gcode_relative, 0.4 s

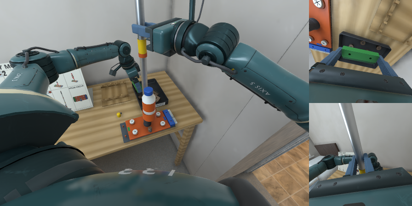R 409 278 458, 17 98 -3, 99 -17 0, 21. L 530 426 129, 18 -11 -98, 56 83 0, 103. Base. Head 32 46. Camera 98 42 565, 60 37 -72, 52 -85 0

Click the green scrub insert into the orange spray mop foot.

T1 G91 G1 X10.9 Y8.3 Z0.0 A0.0 B0.0 C-1.3 S0.0
T2 G91 G1 X0.0 Y0.0 Z0.0 A0.0 B0.0 C0.0 S93.3
M100 (base) -5.5 -16.6 1.1
